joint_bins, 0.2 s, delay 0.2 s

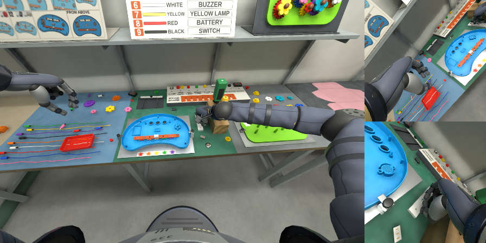R joints 81 40 -101 103 43 -47 58, 580 -96 15, 8 4 -100, 90 42 9, 0, tips 17 35 106, 19 53 108, 7 44 71, -10 41 63, -21 39 57. L joints 72 91 -44 124 93 -79 21, 420 360 268, 0 0 -100, -97 25 0, 19, tips 15 -30 124, 24 -64 126, 7 -63 126, -10 -40 66, -22 -39 60. Torso joints 606. Base. Head 0 49. Camera 128 0 535, 66 0 -75, 0 -100 0

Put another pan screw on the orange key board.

131 129 129 131 132 125 127 0 128 128 128 128 128 128 128 128 128 128 128 128 128 128 128 128 128 128 128 128 128 128 50 128 128 128 128 128 128 128 128 128 128 128 128 128 128 128 128 128 128 128 128 128
